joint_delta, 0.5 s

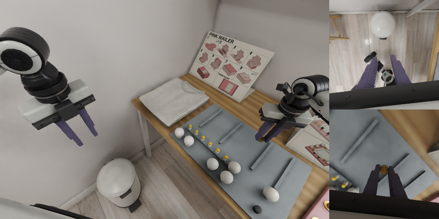R joints 59 39 -55 76 -117 97 30, 544 -296 90, 1 0 -100, -3 -100 0, 22. L joints 102 77 -93 133 97 -94 -64, 319 303 224, 0 0 -100, 86 -51 0, 36. Torso joints 377. Base. Camera 148 19 586, 67 16 -73, 23 -97 0

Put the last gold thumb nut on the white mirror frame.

R491574490542537486271478 B500500500
